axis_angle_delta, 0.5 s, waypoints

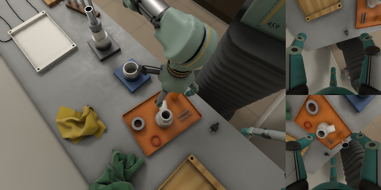R 464 -197 1048, -1 0 -100, -100 6 1, 100, tips 0 -58 147, 50 29 147, -50 29 147. L 477 105 1120, 0 0 -100, 0 -100 0, 142, tips 0 82 147, 71 -41 147, -71 -41 147. Base. Camera 657 -151 1511, -26 -22 -94, -59 81 -3

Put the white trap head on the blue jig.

right position: 4.0 2.5 -3.1; rotation: 0.00 -0.01 1.00 36.7; gripper: 10.0; thumb: 0.0 0.0 0.0; index: 0.0 0.0 0.0; middle: 0.0 0.0 0.0
left position: 0.0 0.0 0.0
base: 0.0 0.0 0.0
